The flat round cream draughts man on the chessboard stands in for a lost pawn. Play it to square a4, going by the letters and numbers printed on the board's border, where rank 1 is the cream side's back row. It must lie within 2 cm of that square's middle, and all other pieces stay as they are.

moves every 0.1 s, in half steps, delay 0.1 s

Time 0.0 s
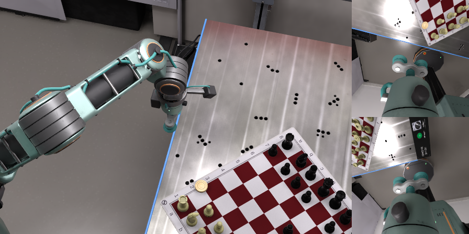C561 R475811315499600502476501403040e416733270 L497816422501600500474500403040e445734376

hold
L501504498
L504508498
L509518496
L514532492
L520542486
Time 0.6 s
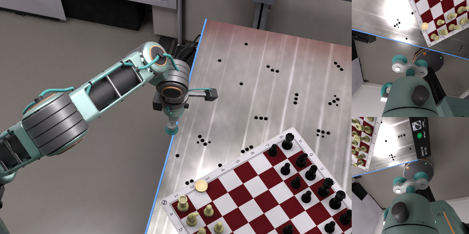C561 R475811315499600502476501403040e416733270 L498819421501600500474500403040e446735375

L523548483
L526554483
L527560481
L527562481
L528560484
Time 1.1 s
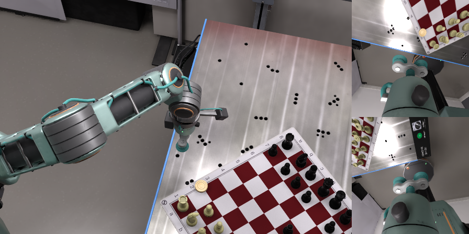C561 R475811315499600502476501403040e416733270 L505834416501600500474500403040e454742374

L529560482
L527558481
L526556483
L525554484
L523548488
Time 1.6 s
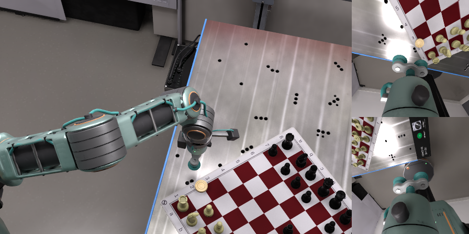C561 R475811315499600502476501403040e416733270 L513852411500600500474500403040e464753375

L521540491
L516530493
L508518493
L505510496
hold
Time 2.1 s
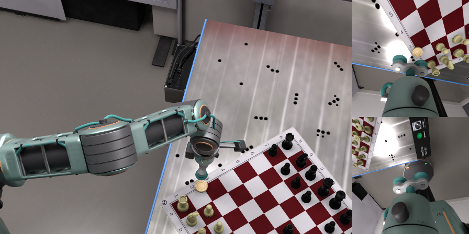C561 R475811315499600502476501403040e416733270 L517859409501600500474500403040e468758375

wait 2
L498502499
L500506500
L500510500
L500512500
L500512500
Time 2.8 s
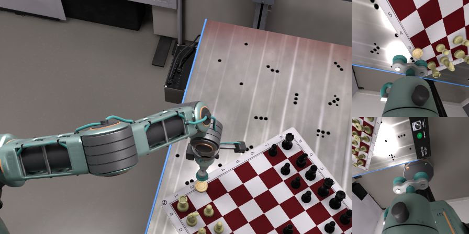C561 R475811315499600502476501403040e416733270 L517861409501600500474500403040e469760375

L500512500e507514495
L500512500
L501510498
L501512498
L500512500
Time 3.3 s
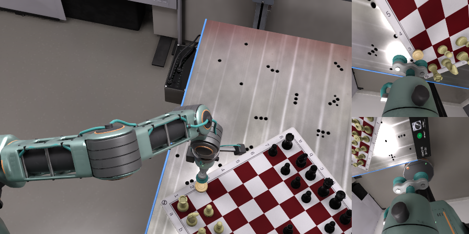C561 R475811315499600502476501403040e416733270 L517864409501600500474500403040e470762374

L500512500
L501510498
L501510498
L500512500
L500512500
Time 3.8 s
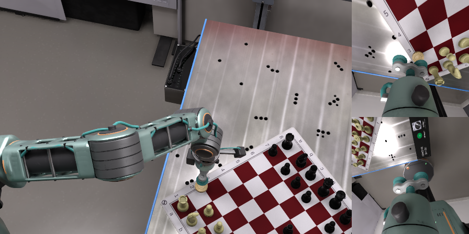C561 R475811315499600502476501403040e416733270 L517868408501600500474500403040e471765375

L498510499
L498510499
L498510499
L500510500
L500510500
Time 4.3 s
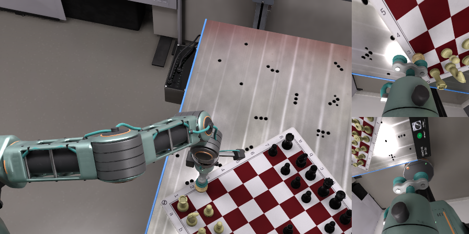C561 R475811315499600502476501403040e416733270 L517871408501600500474500403040e472767375

L498510499
L498512499
L498512499
L500510500
L500510500500500500460
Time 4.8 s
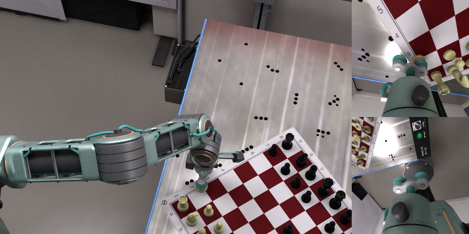C561 R475811315499600502476501403040e416733270 L517874408501600500474500403040e473768375

L500508500
L498508499
L498508499
L500506500
L502504501
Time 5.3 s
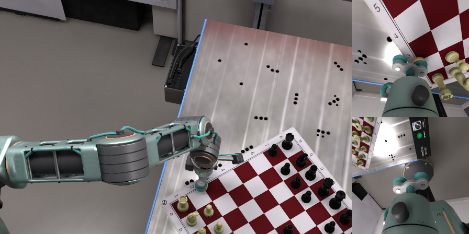C561 R475811315499600502476501403040e416733270 L517876408501600499474499403000e474770376

L500504500
L500504500
L500506500
hold
L500500500503500499500
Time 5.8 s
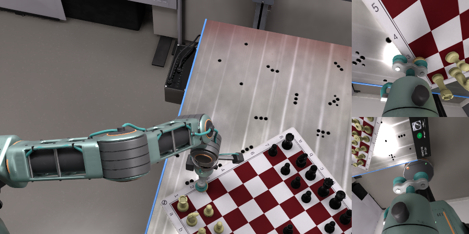C561 R475811315499600502476501403040e416733270 L517877408501600497474497403000e474770377

hold
L502500501
hold
hold
hold
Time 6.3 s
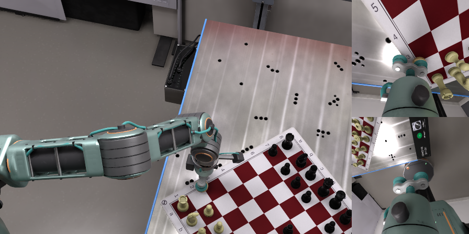C561 R475811315499600502476501403040e416733270 L517877408500600496474496404000e474770378

L502494501510500499500
L502488501
L502480501
L503476502
L512476502508500498500
L520478505
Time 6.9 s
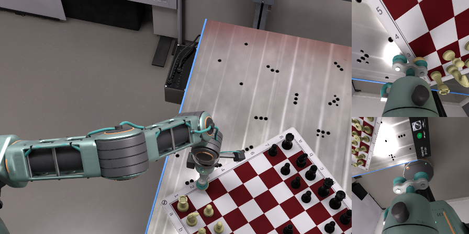C561 R475811315499600502476501403040e416733270 L518872408500600497474498403000e473767377

L530482508508500498500
L538488510
L544496511508500498500
L547502510
L545504509
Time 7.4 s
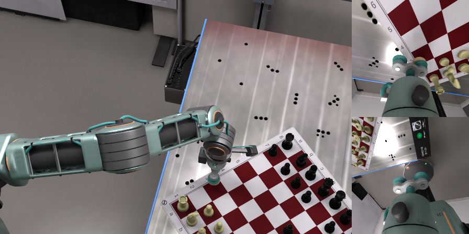C561 R475811315499600502476501403040e416733270 L527869410501600499474500403000e474769381

L541508509
L531512506
L522516506
L512516502505500498500
L506514501
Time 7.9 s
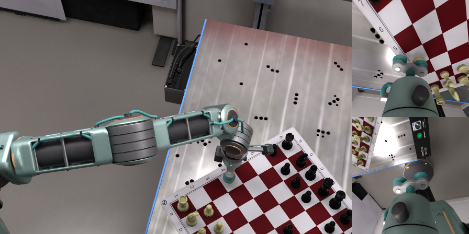C561 R475811315499600502476501403040e416733270 L536871413501600500474500403000e477776388

hold
L502502501
hold
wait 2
L500504500
L500508500
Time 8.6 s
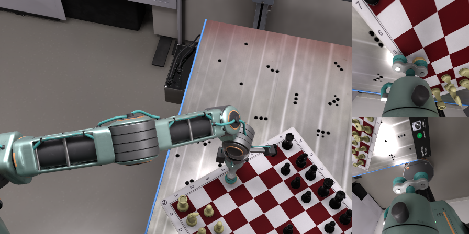C561 R475811315499600502476501403040e416733270 L537873413501600499474500403000e478777389

L500508500
L500508500
L500506500
L500506500
L500506500
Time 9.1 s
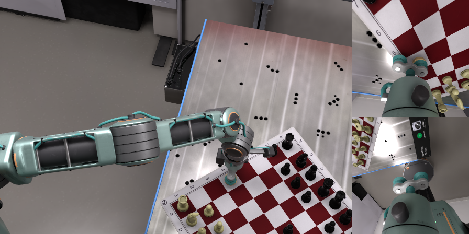C561 R475811315499600502476501403040e416733270 L537875413501600499474500403000e478779389

L500506500
hold
L500502500
L500502500
L500504500
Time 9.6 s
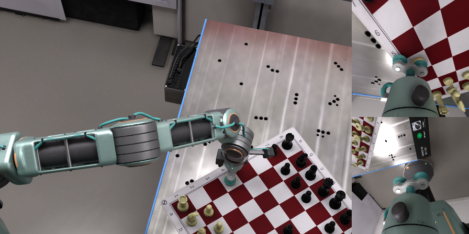C561 R475811315499600502476501403040e416733270 L537876413501600499474500403000e479779389

L500504500
L500504500
L500500500
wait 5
L502500501500500500530
hold
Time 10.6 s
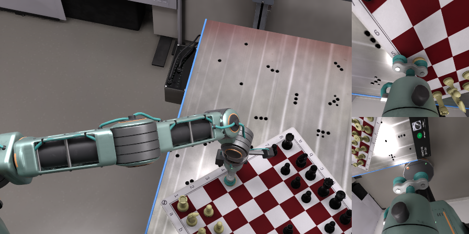C561 R475811315499600502476501403040e416733270 L537877413501600499474500403000e479779389

hold
L501500498
hold
hold
hold
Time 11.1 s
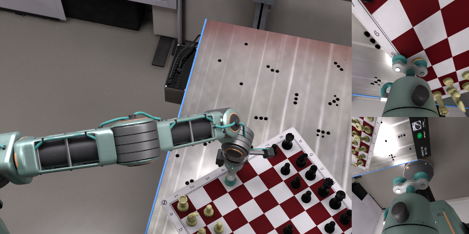C561 R475811315499600502476501403040e416733270 L537877412501600499474499403040e479780389

hold
hold
L498494499
L498490499
L498484499
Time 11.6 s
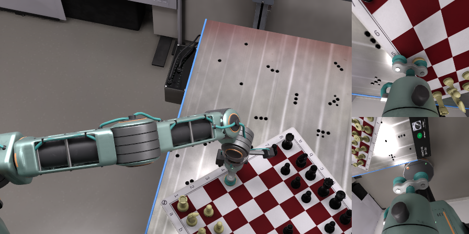C561 R475811315499600502476501403040e416733270 L537876413501600499474500403040e478779389

L500476500
L500466500
L500458500
L495446504
L491436508
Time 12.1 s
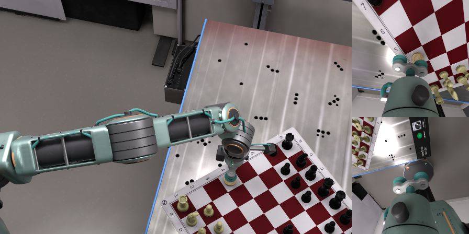C561 R475811315499600502476501403040e416733270 L537869413501600499474500403040e477774389

L484428512
L480422514
L479422516
L477430517
L477440517
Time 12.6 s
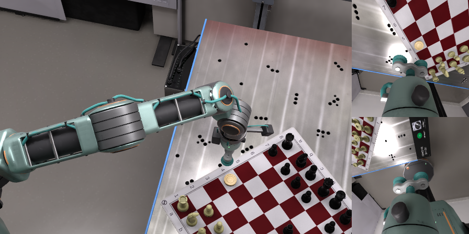C561 R475811315499600502476501403040e416733270 L533849416501600499474500403040e470760389

L479452516
L486464513
L493478505
L497490501
hold
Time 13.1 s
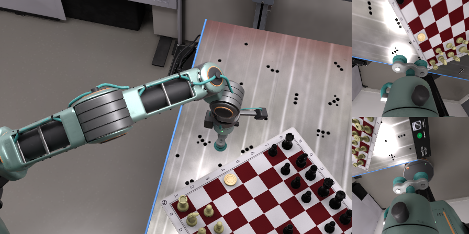C561 R475811315499600502476501403040e416733270 L528837420501600499474500403040e465752390

L500500500
hold
hold
hold
hold
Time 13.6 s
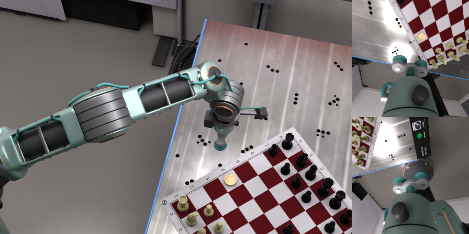C561 R475811315499600502476501403040e416733270 L528837420501600499474500403040e465752390

hold
hold
hold
hold
hold
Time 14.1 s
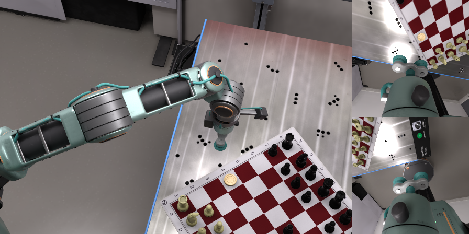C561 R475811315499600502476501403040e416733270 L528837420501600499474500403040e465752390

done
